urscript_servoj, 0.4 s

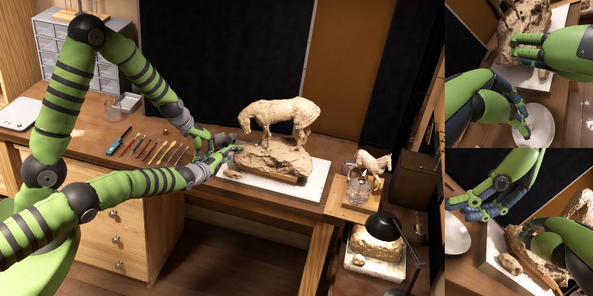R joints -61 94 0 39 -1 -10 -28, 488 635 840, 43 48 -76, 9 82 56, 25, tips 31 103 118, 25 139 132, 6 147 137. L joints 44 8 -14 122 39 2 -58, 360 665 853, -6 -4 -100, -74 -67 7, 14, tips 15 -27 146, 23 -56 144, 6 -56 144. Torso joints 401. Camera 814 -600 1895, -22 78 -59, 95 31 5
servoj([-1.0622, 1.6490, 0.0061, 0.6889, -0.0255, -0.1827, -0.4896]) # right
rq_move(202) # right
set_thumb([0.031, 0.103, 0.118]) # right
set_index([0.025, 0.139, 0.132]) # right
set_middle([0.006, 0.147, 0.137]) # right
servoj([0.7655, 0.1388, -0.2375, 2.1343, 0.6810, 0.0313, -1.0098]) # left
rq_move(225) # left
set_thumb([0.015, -0.027, 0.146]) # left
set_index([0.023, -0.056, 0.144]) # left
set_middle([0.006, -0.056, 0.144]) # left
set_torso([0.401])

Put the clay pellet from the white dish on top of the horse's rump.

servoj([-1.0616, 1.6489, 0.0051, 0.6896, -0.0236, -0.1809, -0.4902]) # right
rq_move(213) # right
set_thumb([0.031, 0.102, 0.118]) # right
set_middle([0.004, 0.136, 0.144]) # right
servoj([0.9760, 0.1592, -0.0201, 2.1404, 0.6976, -0.0062, -1.0448]) # left
rq_move(218) # left
set_thumb([0.015, -0.025, 0.146]) # left
set_index([0.023, -0.057, 0.144]) # left
set_middle([0.006, -0.057, 0.144]) # left
